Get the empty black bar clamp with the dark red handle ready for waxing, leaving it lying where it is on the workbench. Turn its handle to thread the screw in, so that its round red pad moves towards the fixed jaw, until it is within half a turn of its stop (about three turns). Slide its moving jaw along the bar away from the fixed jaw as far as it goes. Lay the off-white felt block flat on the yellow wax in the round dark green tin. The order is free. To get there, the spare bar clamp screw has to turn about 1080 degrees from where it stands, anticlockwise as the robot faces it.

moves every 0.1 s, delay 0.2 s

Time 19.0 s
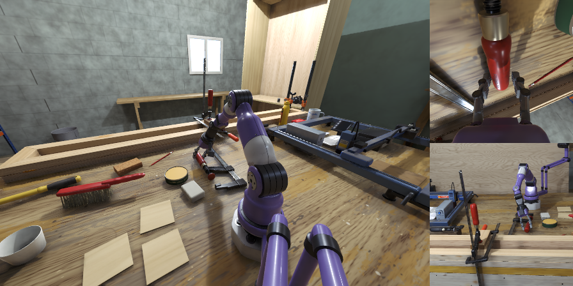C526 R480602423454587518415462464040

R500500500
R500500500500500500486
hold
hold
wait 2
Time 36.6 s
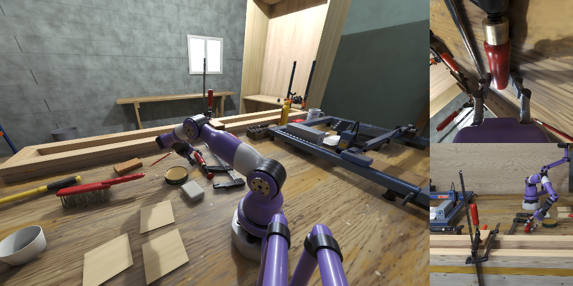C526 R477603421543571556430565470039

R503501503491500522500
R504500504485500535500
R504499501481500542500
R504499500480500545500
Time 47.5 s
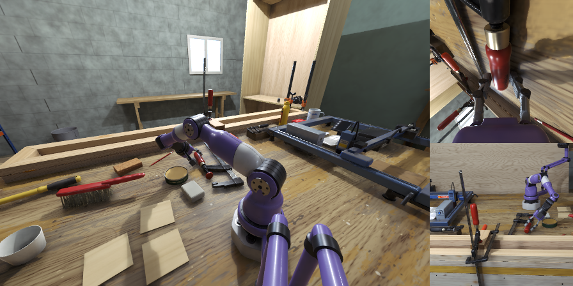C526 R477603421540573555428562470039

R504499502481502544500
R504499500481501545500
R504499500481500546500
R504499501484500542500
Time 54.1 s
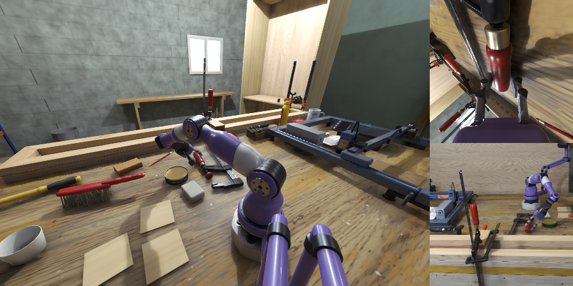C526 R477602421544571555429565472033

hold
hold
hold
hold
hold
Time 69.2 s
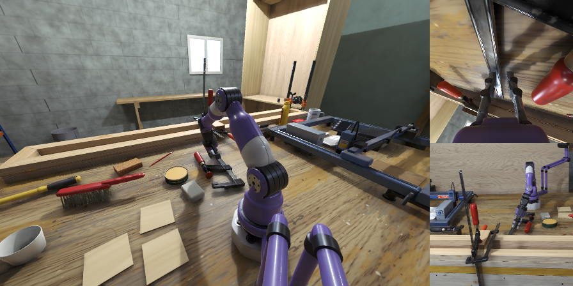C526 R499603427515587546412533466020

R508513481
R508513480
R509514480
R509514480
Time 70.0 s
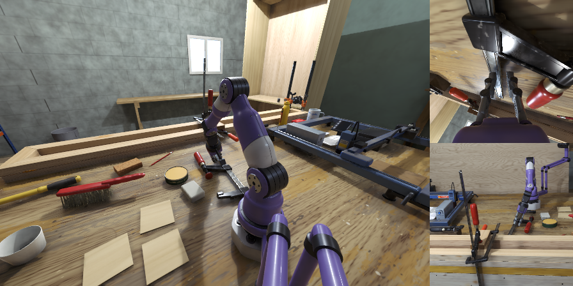C526 R504603414515587546412533466020

R506516483
R505515486
R500500500500500500503
R499500503
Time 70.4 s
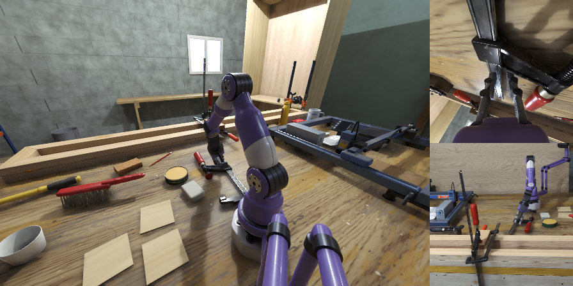C526 R506603409515587546412533466021

hold
hold
hold
R500500500500500500497
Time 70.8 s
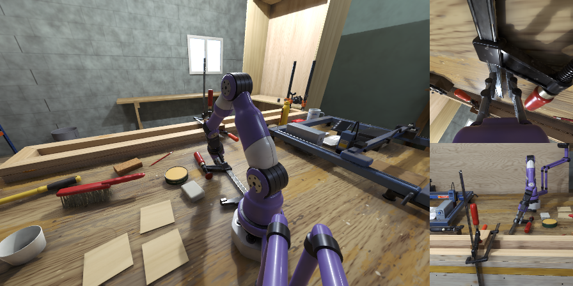C526 R506603410516587547412534466022

R500500500500500500520
R500496500
R500492501499500501500
R501491502498500503500
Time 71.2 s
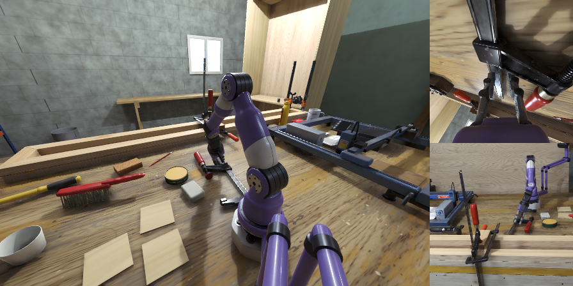C526 R506603410516587547412534466024

R501492503497500505500
R503494504495500507500
R504497504494500509500
R504500504493500510500
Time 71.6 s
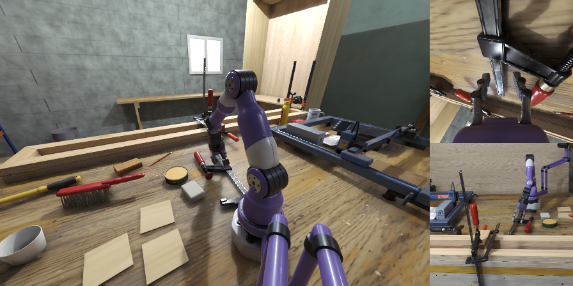C526 R506599411510590543410527465044

R504500504493500510500
R504500504494500510500
R504501503494500510500
R503507502495500507500
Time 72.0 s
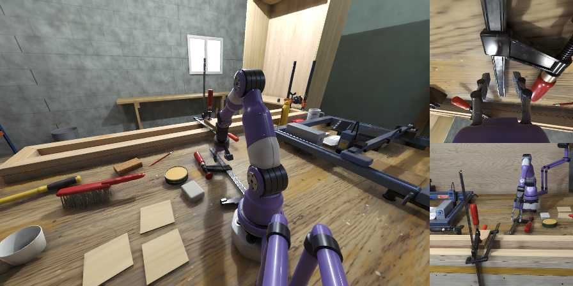C526 R508599413497594534408510463044

R502513502498500504500
R501514501
R501511500500500500500
R500506500
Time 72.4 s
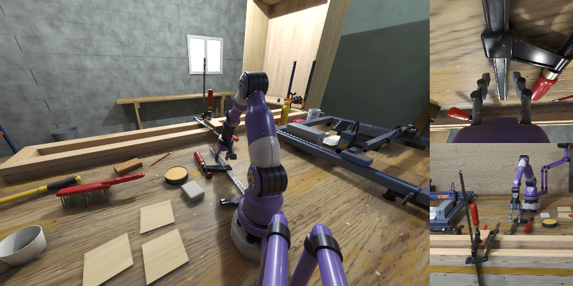C526 R509603414488595529407499463044

hold
R500500500
hold
R500500500500500500473
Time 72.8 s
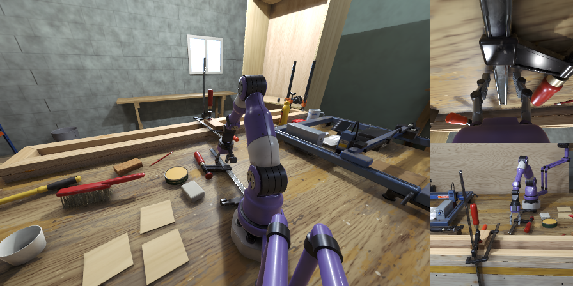C526 R510605414488595529407499463044

hold
hold
hold
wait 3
R500498501
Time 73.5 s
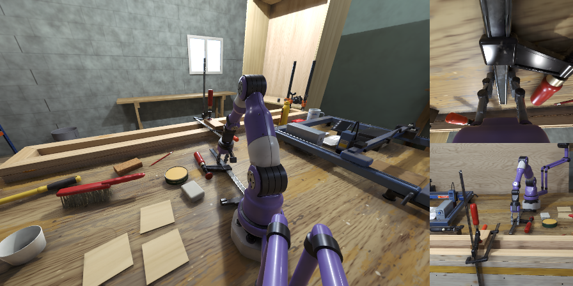C526 R509605414488595529407499463027

R500495502
R497492507500499500500
R494491514
R491493522500498500500
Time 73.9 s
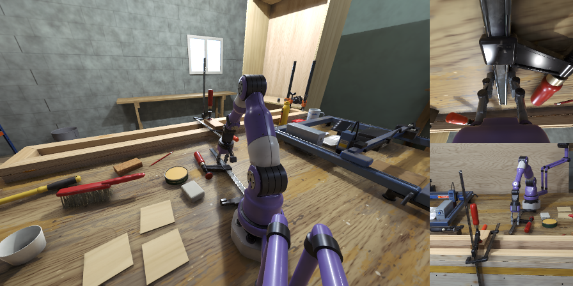C526 R509604414488595528407500463027

R488496528501497501500
R487498530501497501500
R487497529501498501500
R490500524501498501500
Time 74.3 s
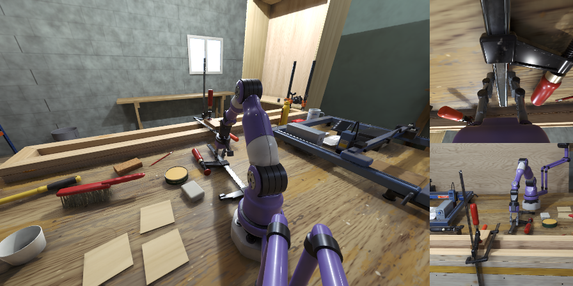C526 R505602424488596527409500459027

R493503517
R496504510
R498504505502500500500
R499502502
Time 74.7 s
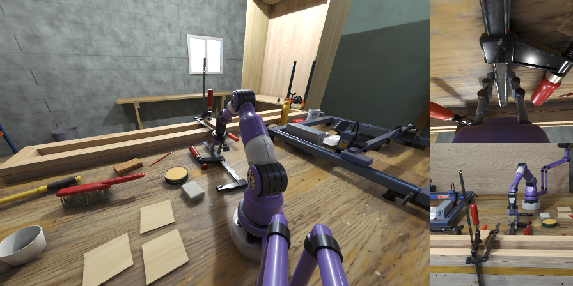C526 R501603433486595526410499457027

hold
hold
R500501502501500499514
R500501502501500499509
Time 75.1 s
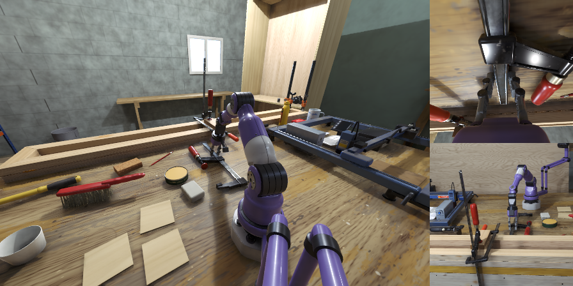C526 R501604434485595527410498457027

hold
R500500501501501499500
hold
hold
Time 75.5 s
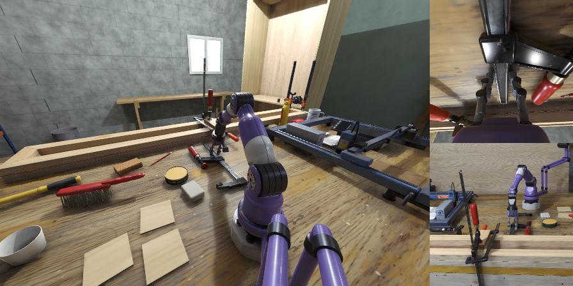C526 R501605434486595527410499457041

R500499500
R499494502
R496488506501500499500
R492484510502500497500
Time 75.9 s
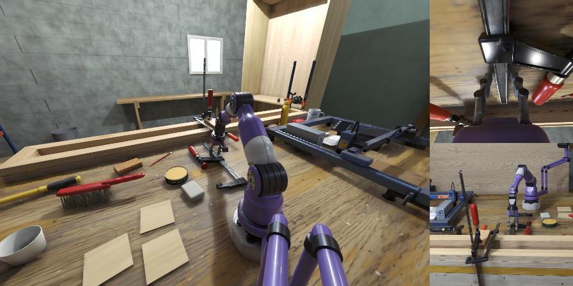C526 R500603434486595528410499457036

R490483513503499495500
R488487514506499491500
R487490514508499488500
R486492513508499487500
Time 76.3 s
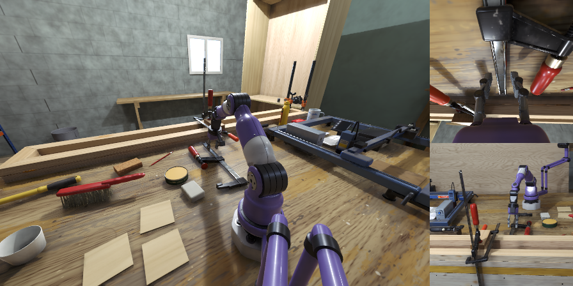C526 R496597440494594532411509456036

R487494511507499489500
R490496508506499492500
R495498505504499495500
R498499502
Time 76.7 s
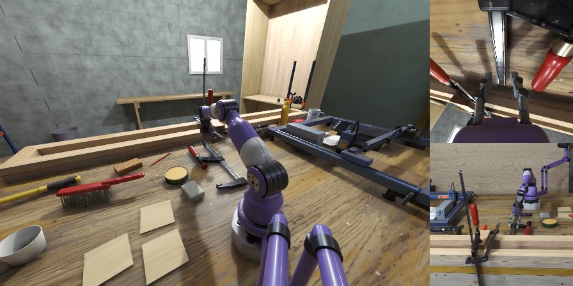C526 R491594444508590542414528457036

hold
hold
R499503502500500500482
R497507505
R496510507
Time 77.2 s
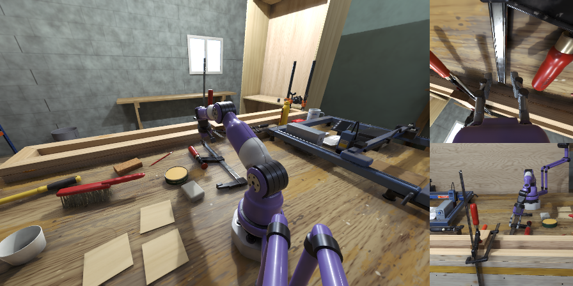C526 R490594445510590543415530457036

R495512508
R494513508
R495513508
R497513506
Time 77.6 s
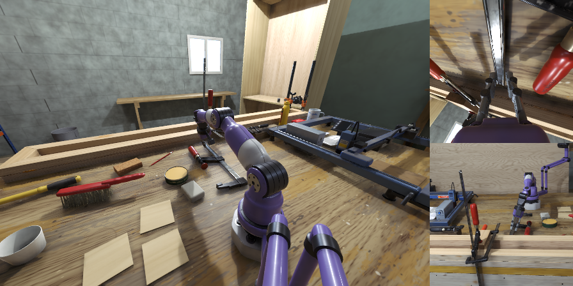C526 R489599448510590543415530457018

R498514504
R499512501
R500512499
R501511497
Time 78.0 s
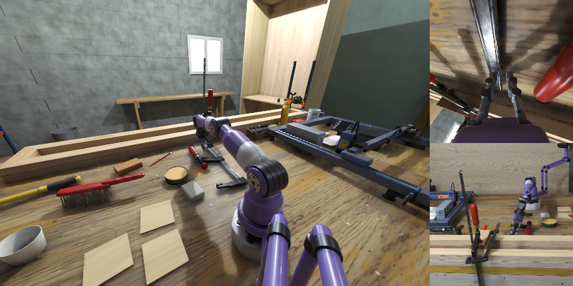C526 R487603450510589544415531457019

R502511495
R504511491
R506511486
R508512483
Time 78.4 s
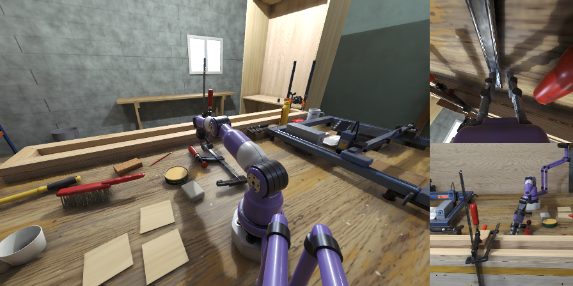C526 R487604450510588546415532457019

R509512482
R510512481
R510512481
R510512481
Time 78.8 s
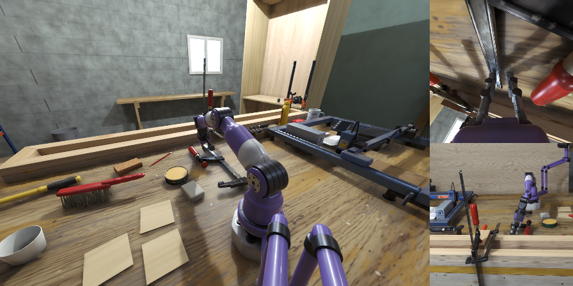C526 R490604445510588547415532457019

R510513481
R510514481
R510514482
R510514482
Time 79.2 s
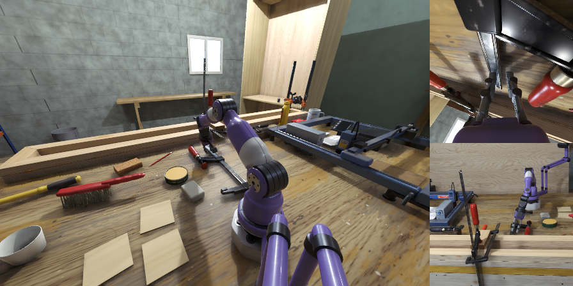C526 R493603439510588547415532457019

R510514481
R510514480
R510514481
R509514484
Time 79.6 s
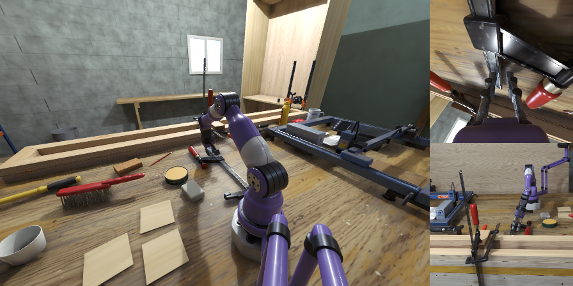C526 R496603434510588547415532457019

R507513487
R506509490
R504503494
R504493497496501501500
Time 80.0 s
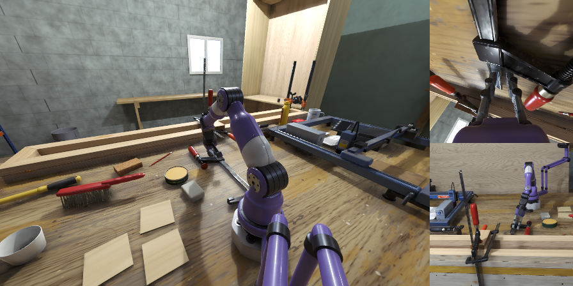C526 R498603429510588546415532457019

R503484501497501503500
R503483505497500507500
R504487507495500511500
R504491508494500514500
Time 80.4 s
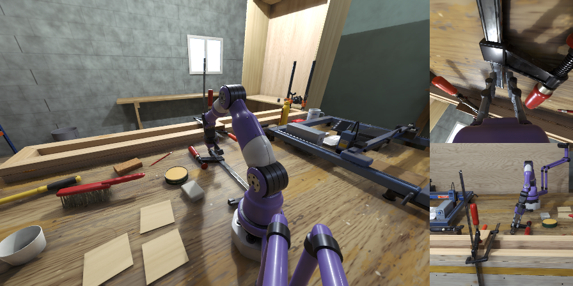C526 R499598429507590543414528457018

R504493508495500515500
R503495506496500513500
R502496504497500509500
R501498502498500505500
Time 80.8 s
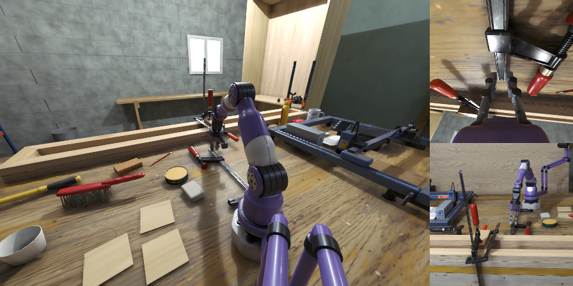C526 R501595432489593536411506455018

hold
hold
hold
R499503500500500500526
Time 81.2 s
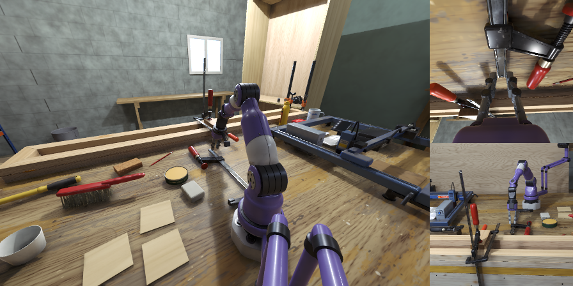C526 R501594433483593533411499455018

R499506501
R500509501500499500500
R500512501
R500516501
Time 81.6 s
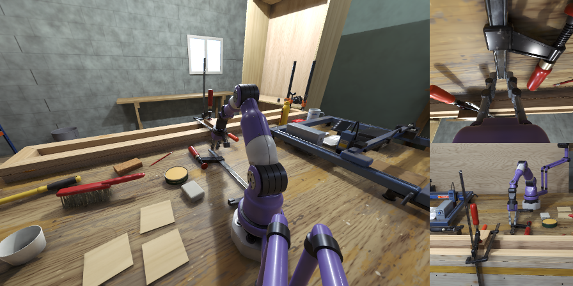C526 R501596433482593533411499455023

R500518501
R501516500
R500511500
R500506500
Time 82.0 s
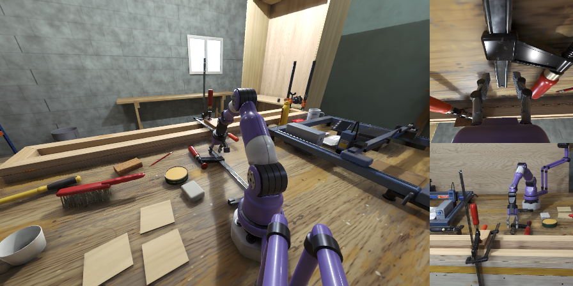C526 R501604434482593533411499454044

hold
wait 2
R500500500500500500473
hold
hold
